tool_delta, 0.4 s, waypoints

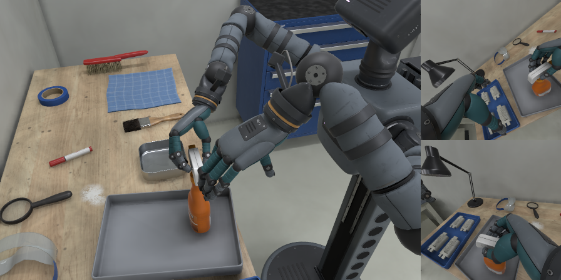R -41 538 542, 22 72 -65, -95 0 -31, 25, tips 15 24 125, 20 65 126, 3 64 126, -13 61 122, -28 60 109. L 43 434 404, 0 100 0, 97 0 24, 96, tips 15 12 123, 21 -106 124, 4 -106 125, -13 -107 122, -28 -104 102. Camera 754, -1 65 76, 100 1 0

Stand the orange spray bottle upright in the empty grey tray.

R494496432500500500540t500479500i500524500m500524500r500525500l499529500 L501501499500500500500
